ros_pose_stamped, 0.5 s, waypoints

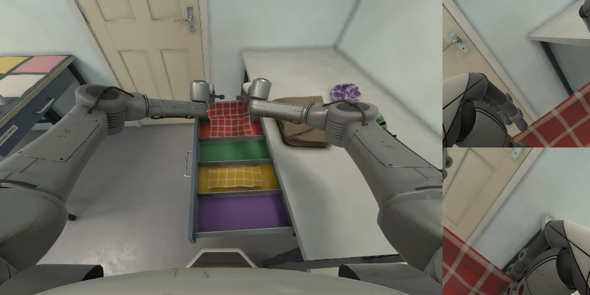R 886 -125 823, 26 2 -96, 95 14 26, 0, tips 16 39 135, 25 54 136, 6 55 138, -12 51 131. L 866 50 831, 26 -7 -96, -97 2 -26, 24, tips 16 -35 135, 25 -64 135, 6 -87 136, -12 -100 132. Base. Head 0 52. Camera 134 0 1373, 62 0 -79, 0 -100 0
right_pose: {position: {x: 0.8862, y: -0.1248, z: 0.8226}, orientation: {x: 0.648, y: 0.750, z: 0.094, w: 0.094}}
right_gripper: {position: 0.0000}
right_thumb: {thumb_x: 0.0165, thumb_y: 0.0389, thumb_z: 0.1355}
right_index: {index_x: 0.0245, index_y: 0.0535, index_z: 0.1355}
right_middle: {middle_x: 0.0058, middle_y: 0.0552, middle_z: 0.1376}
right_ring: {ring_x: -0.0117, ring_y: 0.0510, ring_z: 0.1309}
left_pose: {position: {x: 0.8655, y: 0.0500, z: 0.8305}, orientation: {x: -0.689, y: 0.712, z: -0.117, w: 0.068}}
left_gripper: {position: 0.0245}
left_thumb: {thumb_x: 0.0159, thumb_y: -0.0346, thumb_z: 0.1348}
left_index: {index_x: 0.0251, index_y: -0.0638, index_z: 0.1353}
left_middle: {middle_x: 0.0064, middle_y: -0.0866, middle_z: 0.1356}
left_ring: {ring_x: -0.0118, ring_y: -0.0998, ring_z: 0.1318}
base: {forward: 0.0000, left: 0.0000, turn_left: 0.000}
head: {pan: -0.002, tilt: 0.900}

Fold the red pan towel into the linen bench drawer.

right_pose: {position: {x: 0.8809, y: -0.1251, z: 0.8052}, orientation: {x: 0.646, y: 0.748, z: 0.106, w: 0.107}}
right_thumb: {thumb_x: 0.0195, thumb_y: 0.0648, thumb_z: 0.1255}
right_index: {index_x: 0.0217, index_y: 0.0413, index_z: 0.1309}
right_middle: {middle_x: 0.0057, middle_y: 0.0443, middle_z: 0.1322}
right_ring: {ring_x: -0.0117, ring_y: 0.0519, ring_z: 0.1309}
left_pose: {position: {x: 0.8603, y: 0.0506, z: 0.8125}, orientation: {x: -0.686, y: 0.712, z: -0.128, w: 0.081}}
left_gripper: {position: 0.0243}
left_thumb: {thumb_x: 0.0160, thumb_y: -0.0346, thumb_z: 0.1348}
left_index: {index_x: 0.0246, index_y: -0.0641, index_z: 0.1356}
left_middle: {middle_x: 0.0064, middle_y: -0.0861, middle_z: 0.1348}
left_ring: {ring_x: -0.0118, ring_y: -0.1000, ring_z: 0.1318}
base: {forward: 0.0000, left: 0.0000, turn_left: 0.001}
